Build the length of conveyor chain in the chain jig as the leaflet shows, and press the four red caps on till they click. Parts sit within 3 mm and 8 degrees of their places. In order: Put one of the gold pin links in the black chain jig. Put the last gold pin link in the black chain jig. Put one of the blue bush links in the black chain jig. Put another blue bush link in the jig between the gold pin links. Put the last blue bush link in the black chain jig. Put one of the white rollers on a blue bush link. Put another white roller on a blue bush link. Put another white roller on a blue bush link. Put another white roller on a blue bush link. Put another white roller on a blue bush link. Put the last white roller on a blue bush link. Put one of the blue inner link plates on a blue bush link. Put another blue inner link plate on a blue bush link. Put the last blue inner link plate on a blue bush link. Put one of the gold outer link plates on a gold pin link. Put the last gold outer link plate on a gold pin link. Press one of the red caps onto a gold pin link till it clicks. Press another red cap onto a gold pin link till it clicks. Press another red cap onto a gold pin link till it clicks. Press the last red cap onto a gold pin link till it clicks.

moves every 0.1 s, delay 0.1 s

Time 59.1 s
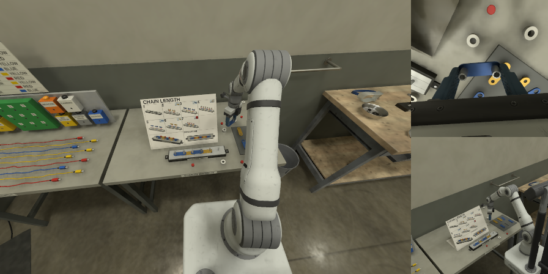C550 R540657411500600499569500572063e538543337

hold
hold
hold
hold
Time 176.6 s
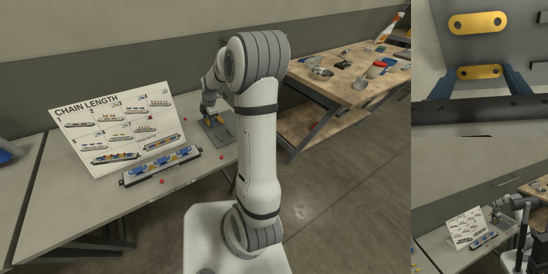C550 R505641392500600500546500411074e523530318

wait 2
R500492499
R500485498
R498478491
R496477482500499500500
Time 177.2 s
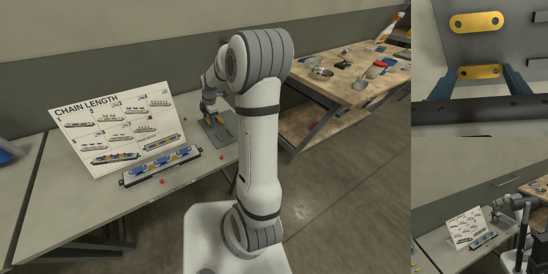C550 R505636391500600500546500411074e524528315

R493483467499493500500
R491491454499486500500
R486497447499480500500
R480497446500476500500
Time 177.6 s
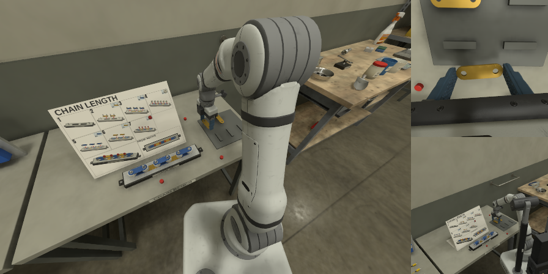C550 R500631371500600500564499423074e525522301

R473493451500474500500
R467489457499472500500
R460487461499468500500
R453488461499465500500
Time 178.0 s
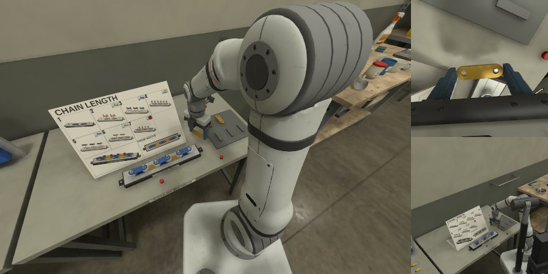C550 R488628356501600500587499450074e525518288

R449491461499463500500
R447493461499463501500
R447496462499463501500
R447497461500465501500
